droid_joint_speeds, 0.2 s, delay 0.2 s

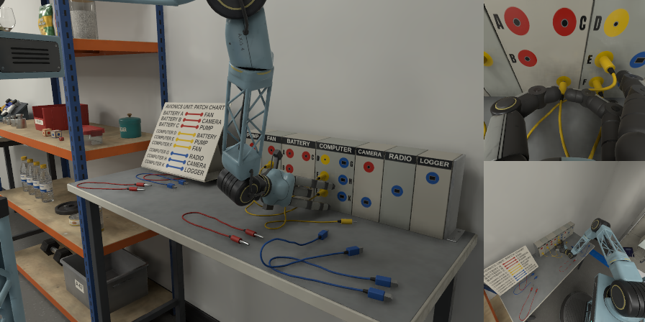R joints 73 87 21 99 -39 -64 72, 623 -528 56, 88 -39 -27, -42 -91 -4, 5, tips 0 -18 161, 30 95 176, 0 10 161, -30 95 176. Torso joints 790. Base. Camera -469 -713 412, 92 31 -24, 32 -95 -1

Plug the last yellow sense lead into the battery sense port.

[-0.03, 0.00, 0.02, -0.05, 0.02, 0.04, 0.01, 1.00, 0.000, 0.000, 0.000, 0.000, 0.000, 0.000, 0.000, 0.000, 0.000, 0.000, 0.000, 0.000, 0.000, 0.000, 0.000, 0.00]
